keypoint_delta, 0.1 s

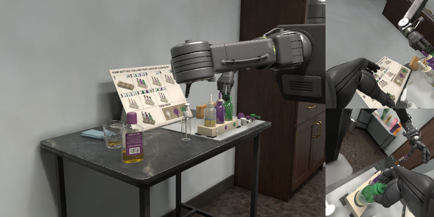R 284 252 1457, 0 100 1, -44 1 -90, 24, tips 8 22 104, 20 58 105, 3 59 105, -8 34 51, -17 33 46. L 85 176 1283, -7 77 64, 9 64 -76, 80, tips 13 7 104, 18 -86 105, 3 -85 106, -11 -86 103, -24 -86 87. Base. Camera 397, 0 20 98, 100 1 0

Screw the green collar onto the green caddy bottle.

R500505500506501477496501524t510521493i498490497m502489496r500500499l500500499 L500500500500497504500503497t501500500i500500500m500500500r500500500l500500500 B500500500
